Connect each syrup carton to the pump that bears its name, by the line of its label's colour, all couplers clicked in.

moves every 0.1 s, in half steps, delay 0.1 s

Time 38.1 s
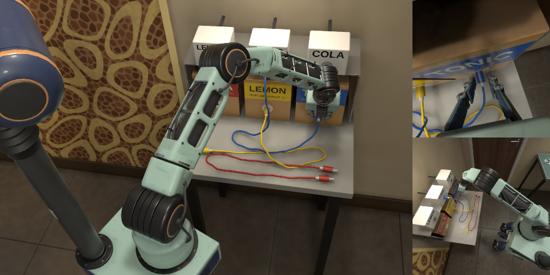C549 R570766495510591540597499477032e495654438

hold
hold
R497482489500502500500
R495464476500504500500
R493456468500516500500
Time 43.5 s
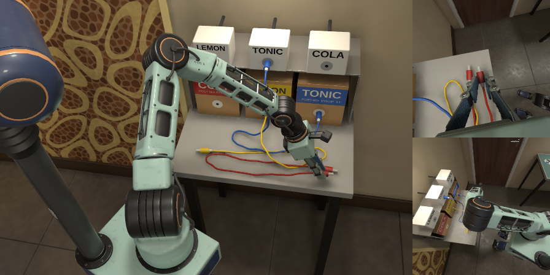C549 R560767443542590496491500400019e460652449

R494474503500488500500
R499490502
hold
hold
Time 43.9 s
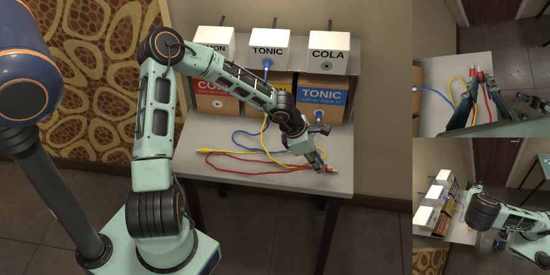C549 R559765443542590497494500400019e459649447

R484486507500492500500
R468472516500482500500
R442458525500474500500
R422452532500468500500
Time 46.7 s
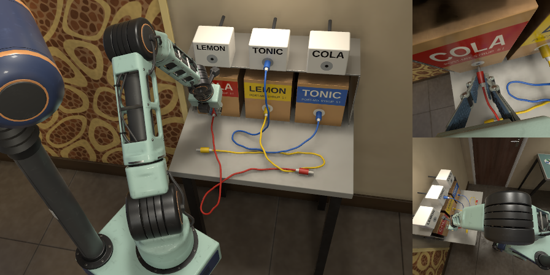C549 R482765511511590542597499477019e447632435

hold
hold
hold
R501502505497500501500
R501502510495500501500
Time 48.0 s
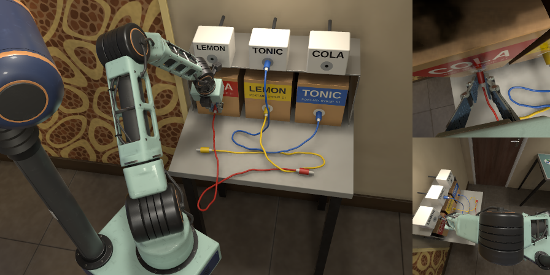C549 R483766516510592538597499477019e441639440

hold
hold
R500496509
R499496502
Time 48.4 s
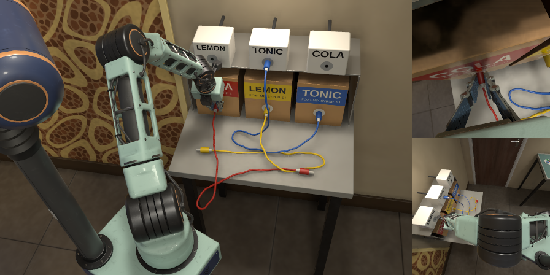C549 R484766517510592539597499477019e441639440

R498496496
R497498494
R497498494
hold
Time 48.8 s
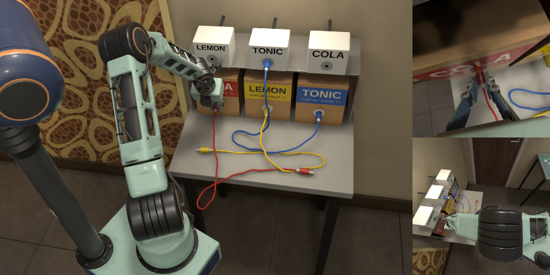C549 R484766517511591540597499477019e442638439

hold
R497498494499498502514
R497498494499498502513
R499498497500500500500
hold
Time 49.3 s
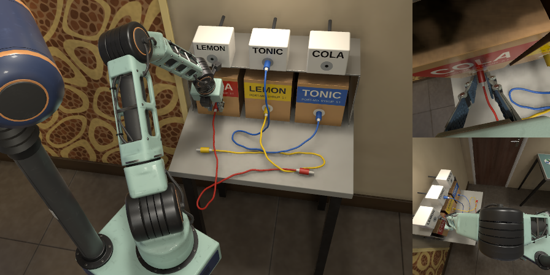C549 R483765516510591540597500477032e443637439

hold
hold
R500482488
R498464476500504500500
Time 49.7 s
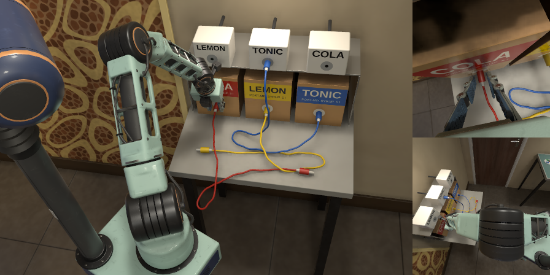C549 R483764515510591540597499477032e442636438

R506450457501516503500
R517450443502528504500
R530452434502536504500
R538454429501538505503e474464457
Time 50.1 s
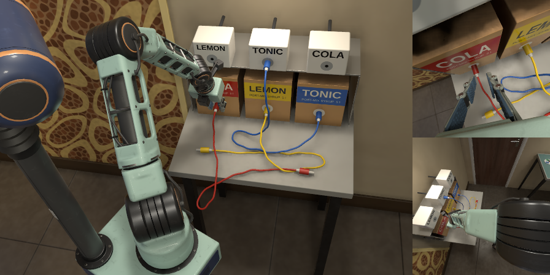C549 R487754504515591540592502460032e439626428

R542458427501538505500e474470460
R546460427501538505500
R550462429500538504500
R552464428500538504497
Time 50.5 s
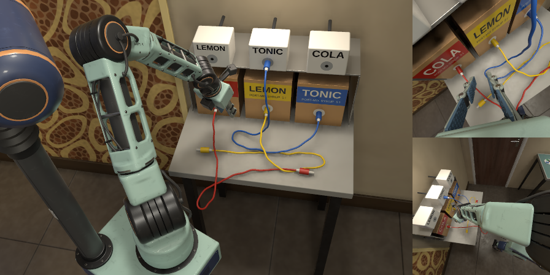C549 R497743486523591535574507434034e436619419

R554474429501538505500
R558482430501540505497
R563488434500540504500e494500499
R564492440500538504500e496506507
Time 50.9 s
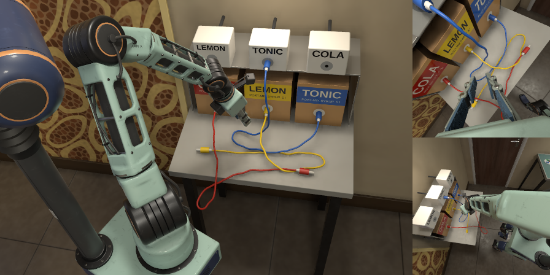C549 R510739471528591529552511415028e436616415

R566502441501536505500e507510516
R570512441502538504500e518512524
R572520447501538503503
R573524452500538504497
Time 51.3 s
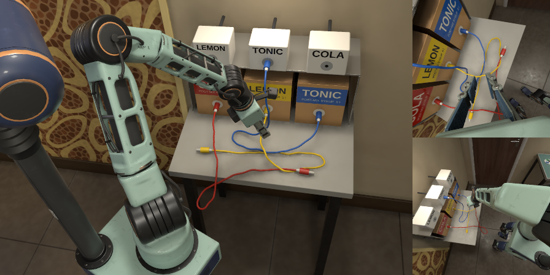C549 R523742460532592523529514405028e440619419

R572534458501538505500
R570544462502538504500
R563554469502538504500
R557558477502536504500e543556559
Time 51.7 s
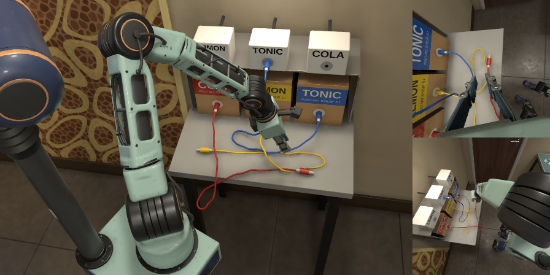C549 R539752451533593514497516401025e450626430

R550562480502536504500
R545562486502532504500
R529552494502524504500
R518540496502518501500
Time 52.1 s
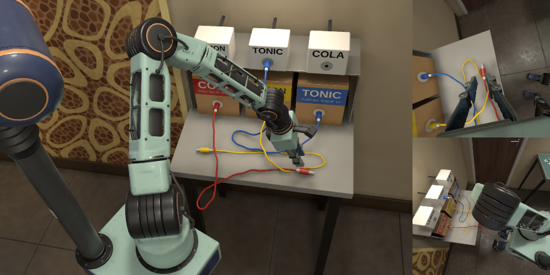C549 R547764449533594509477517404025e458639441

R509528500
R504518500500502500500
R504508500
R502502501
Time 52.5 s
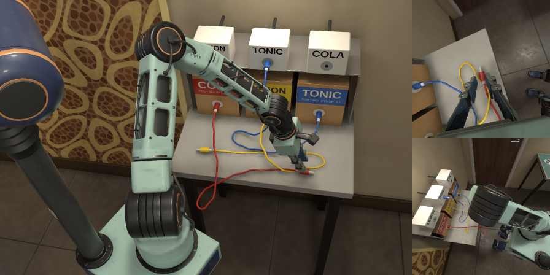C549 R548768449533594507473517405025e461642443

hold
hold
hold
R500512500
R499526502
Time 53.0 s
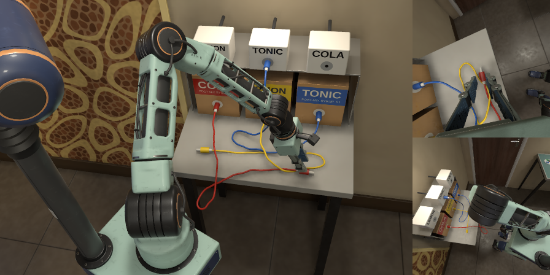C549 R548770449533594508473517405025e461643443

R501532505e510522510
R501532505e509524512
R500528504
R501522503
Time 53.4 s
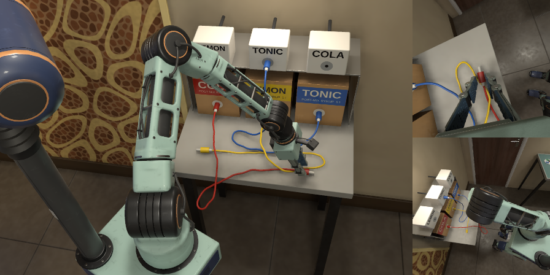C549 R548776450533594507473517405025e464647445

hold
R500504500
hold
R500500500500500500475
hold
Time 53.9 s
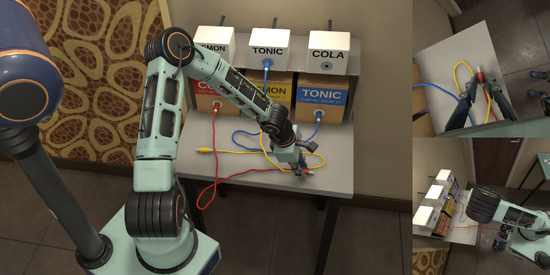C549 R548778450533594508473517405025e465648446

hold
hold
R500496500
R502482501
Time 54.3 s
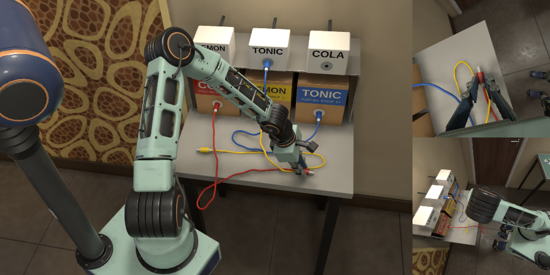C549 R548777450533594508473517405019e464648446

R502464504500496500500
R505450507500490500500
R508446509499484497500
R508458507499484497500
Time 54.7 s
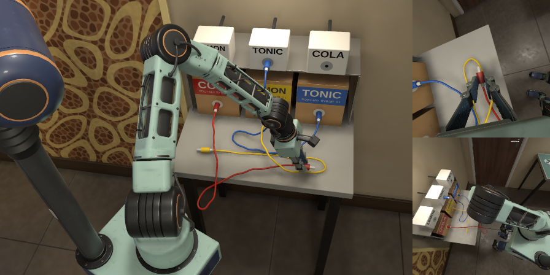C549 R549769451533594509479517404019e462641442

R507472504499488497500
R503486502498494499500
Re494504503
hold
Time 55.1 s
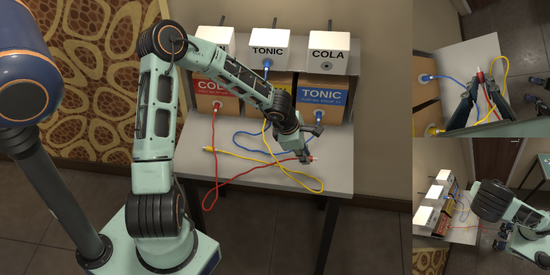C549 R550764452534594511486516402019e462639441

hold
R502488501500492500500
R504476505498484499500
R508460507498476499500
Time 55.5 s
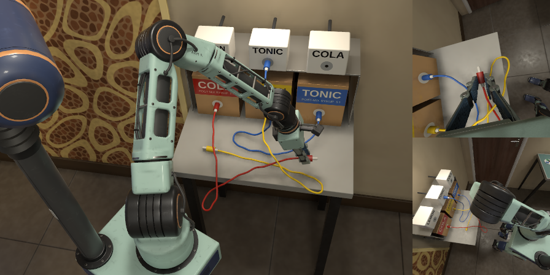C549 R551761452533593512492516402019e462637439

R509448508497470498500e501468473
R511442509497466498500e501466473
R508442514497462498500e502468471
R511446513497462498500e507470472
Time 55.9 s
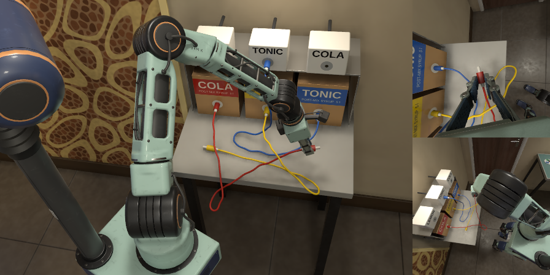C549 R553751454532593517513514402019e462630433

R514446512498464496500
R515444513498464496500
R516444516495462497500
R515444518495462497500
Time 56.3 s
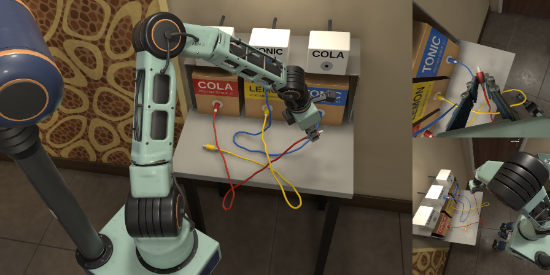C549 R556739457528593523541511409019e464624427

R516446521497464498500
R516448521497464498500
R516452525497464498500e515496490
R515454529497462498500e516500496
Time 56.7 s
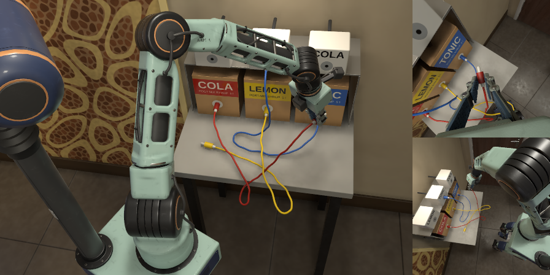C549 R560726462522594528567506426019e467622423

R516456537497462498500
R517460542498464496500
R520466546498464496500
R521472549497462498500
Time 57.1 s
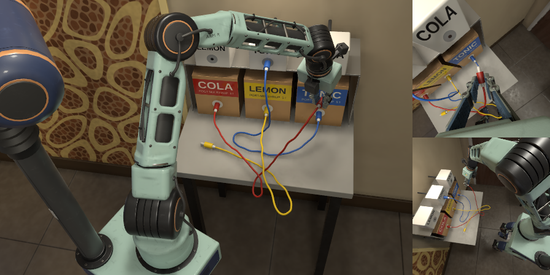C549 R563717471516594530585503447019e473624424

R524476551497464498500
R522484550499466497500
R516490548499468497500
R513494546499478497500
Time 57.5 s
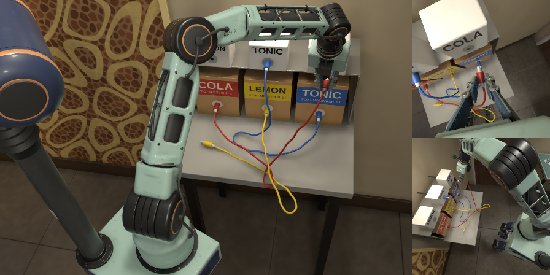C549 R568714481509595531595501469019e482630426

R509498542501488498500
R506500529e510522515
R505500519e505516512
R501502510500500500500
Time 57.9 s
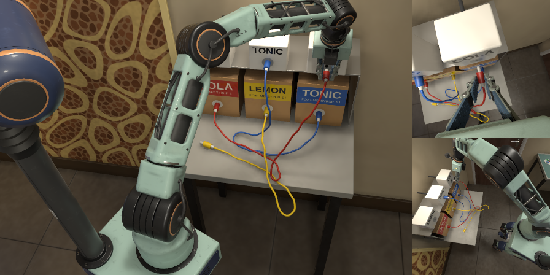C549 R570713488508595531597500476019e485635429

hold
hold
hold
hold
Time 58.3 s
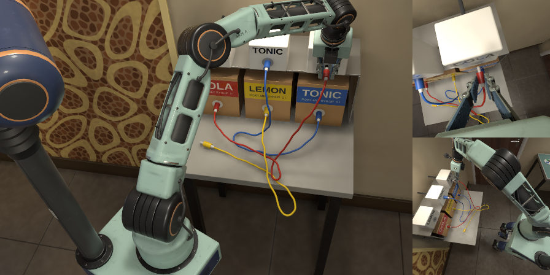C549 R570713489508595532597500476019e485635430

R502500504497500501500
R504500509496500500500
R504500514
R504498514
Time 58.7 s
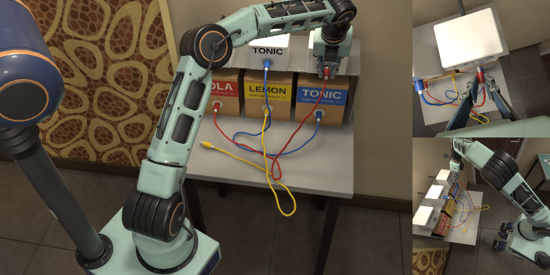C549 R570713491508595530597499476019e486637431

R504496516
R505500519
R507498525
R508498526
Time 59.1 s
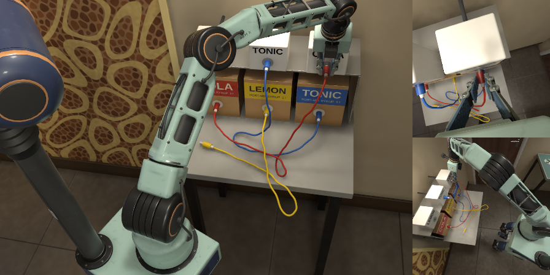C549 R571713494507596529597500477019e489640432

R508498523503500499500
R508500523
R506500522
hold
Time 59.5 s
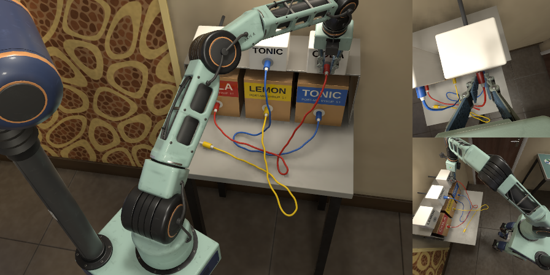C549 R571713496506596528597501477019e491642433

R501498510
R501500503
R498500499
R497500494
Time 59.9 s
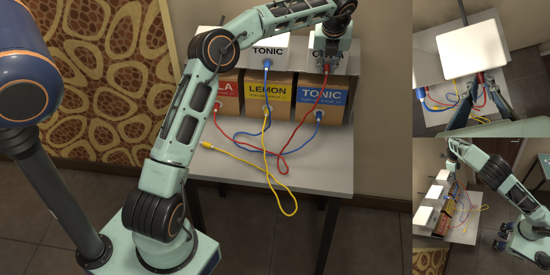C549 R571713496507595530597500476019e489640432

hold
R497498494
hold
hold
R499498495497500501514
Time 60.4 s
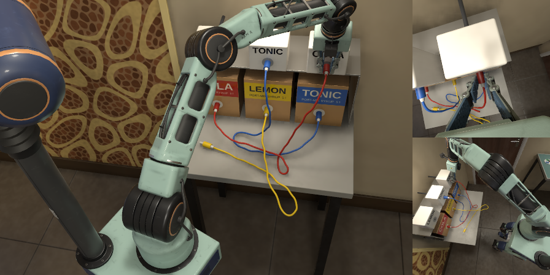C549 R571713496508595530597500476019e489640432

R499498495497500501513
hold
R498502499
hold
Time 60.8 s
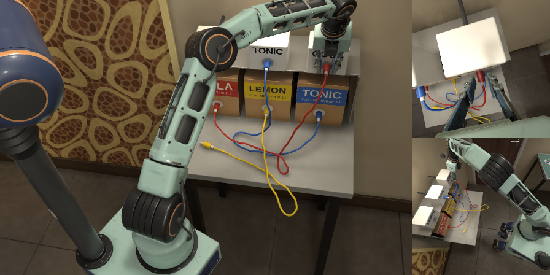C549 R571713495508595529597500476032e489640432

hold
hold
R499482495
R492468486
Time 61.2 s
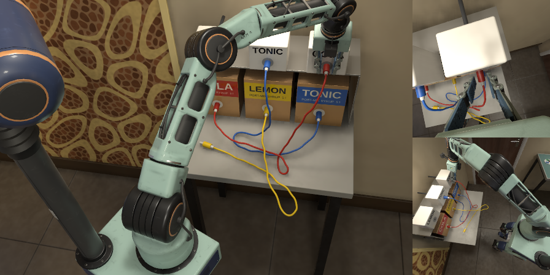C549 R571711494507595529597500476032e488639432

R473468478502498501500
R449480476502496501500
R428492473500488500500e438448479
R412500468500478500500e435446472
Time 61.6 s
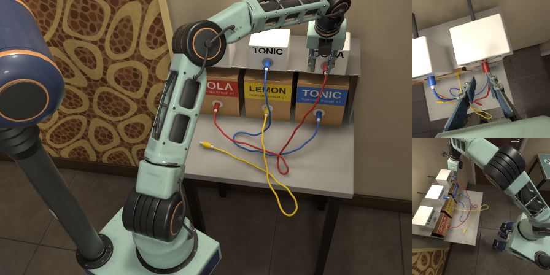C549 R561708490506595531598500481032e479629427

R404508471502470501500
R399514475503468502500
R395514479502466504500
R392514480501466503500
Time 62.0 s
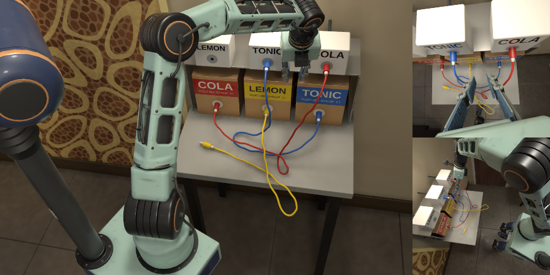C549 R536710484497594534600501507032e468618418

R395522482501466503500
R401532483501466503500e475480472
R405542485502466504500e480486479
R408548487502466504500
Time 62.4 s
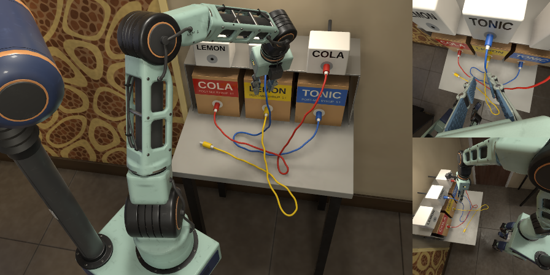C549 R515718480487593534595501532032e461612410

R414558490503466502500
R419570497502466501500
R430580506502466501500
R438586511502466504500
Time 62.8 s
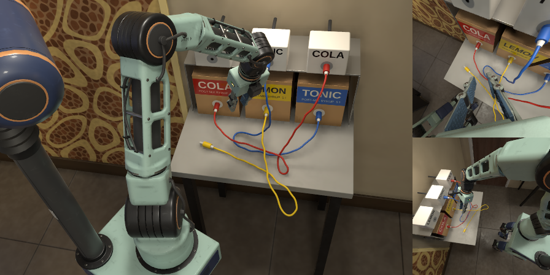C549 R498734481478592531583501556032e461613412

R446586511502468504500e512534551
R447584509503468502500e510536552
R445584512504466500500
R447584516503468502500
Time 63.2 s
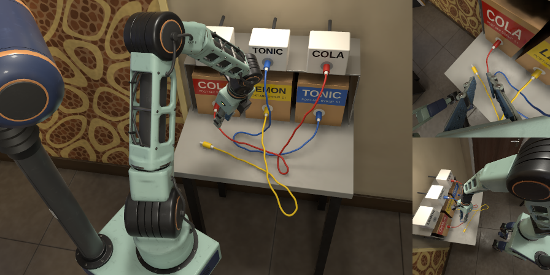C549 R487750483470592527569501572032e464621423

R450580515503470502500
R456570512504474500500
R467554509503480499500e504536534
R480540507502488501500e501528526
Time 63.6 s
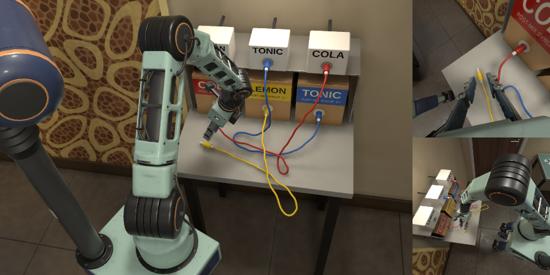C549 R478766486465591522553500585032e467631433

R488526505502494501500
R495516501
hold
R498502499500500500500
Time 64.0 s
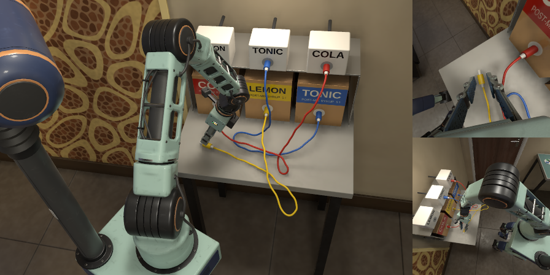C549 R476770487463590522551500586032e468633435

hold
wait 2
R502510497
R502522492
R502530492
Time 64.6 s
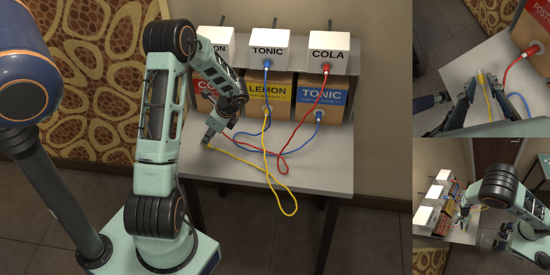C549 R476773486463590522551500586032e469635436

R501532494
R501526498
R501520503
hold
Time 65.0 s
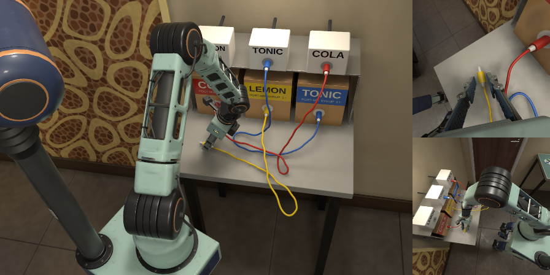C549 R476778485463590522551500586032e471638438

hold
hold
R500500500500500500468
hold
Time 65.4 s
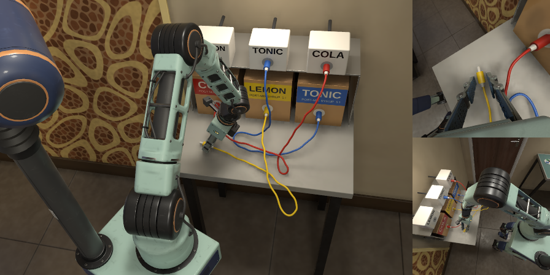C549 R476778485463590522551500586029e471638438

hold
hold
hold
hold
R503492499
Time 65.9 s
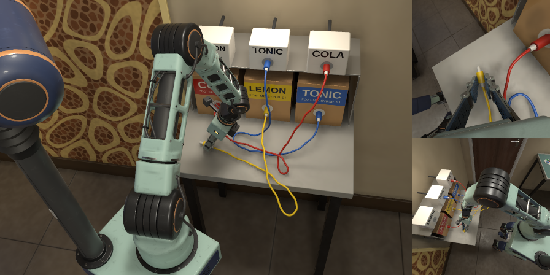C549 R476778485463590522551500586019e471639438

R504476500
R507458504500504500500
R509446508500510500500e478466478
R509448508500512500500
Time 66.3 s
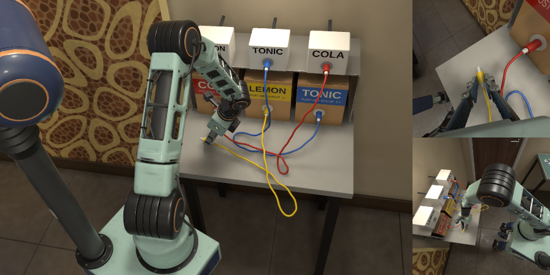C549 R478768486465590524555499583019e469633435

R506460506500512500500
R503478502500508500500
R502490501
hold
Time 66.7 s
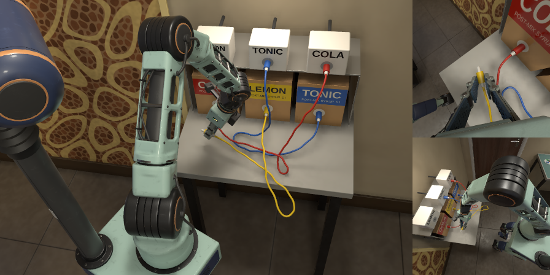C549 R479764487466590526559499581019e467629432

hold
R500488500500508500500
R498472499500516500500
R498452496500524500500
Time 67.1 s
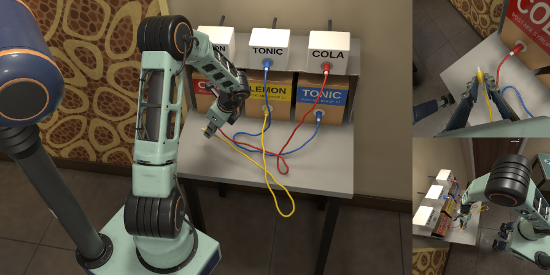C549 R479761487467590528564499577019e466627429

R497438494497530501500
R495432493497534501500
R495434493500536500500
R496434495500536500500
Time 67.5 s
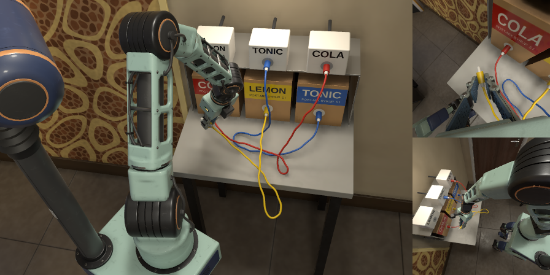C549 R478748485475590535581499559019e459616417

R496432500500536500500
R494432506500536500500e462468442
R497436510497536501500
R497438517497538501500
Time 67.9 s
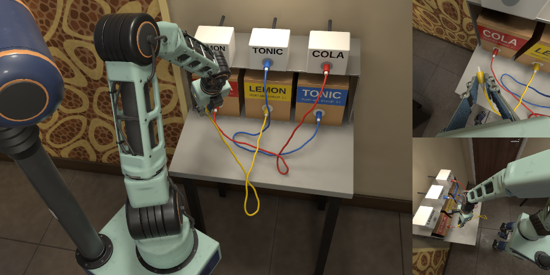C549 R477733486485591540594500535019e452609405

R501438523500538500500
R501440531500538500500
R505446540500536500500
R506454550500538500500
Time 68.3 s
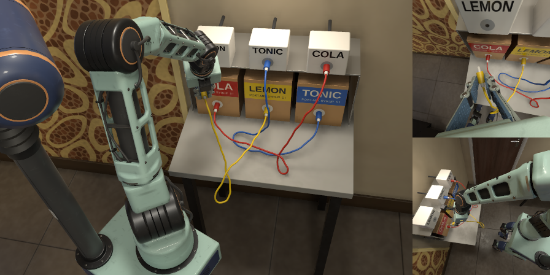C549 R478720492497591542600500508019e446607398

R509462553500538500500
R510472556500534500500
R510484556500530500500e457526542
R509494549500522500500e464526544
